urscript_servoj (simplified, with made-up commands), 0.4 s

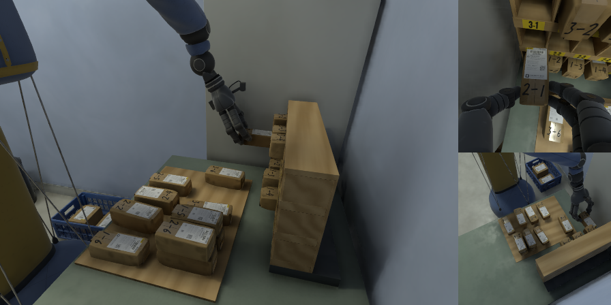R joints 100 -4 -127 85 -52 -19 -92, 890 178 170, 53 2 -85, 3 -100 0, 45, tips 0 -35 176, 15 33 178, -15 33 178. Torso joints 851. Base. Camera 972 -593 503, -15 87 -47, 98 18 2
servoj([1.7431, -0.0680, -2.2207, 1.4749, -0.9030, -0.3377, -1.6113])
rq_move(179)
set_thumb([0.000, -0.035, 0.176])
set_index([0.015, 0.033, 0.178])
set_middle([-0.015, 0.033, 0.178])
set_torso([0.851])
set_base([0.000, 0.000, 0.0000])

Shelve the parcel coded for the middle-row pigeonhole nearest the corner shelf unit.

servoj([1.7287, -0.0601, -2.2010, 1.4513, -0.9020, -0.3509, -1.6530])
rq_move(204)
set_thumb([0.000, -0.018, 0.171])
set_index([0.015, 0.019, 0.175])
set_middle([-0.015, 0.019, 0.175])
set_torso([0.848])
set_base([0.000, 0.000, -0.0002])
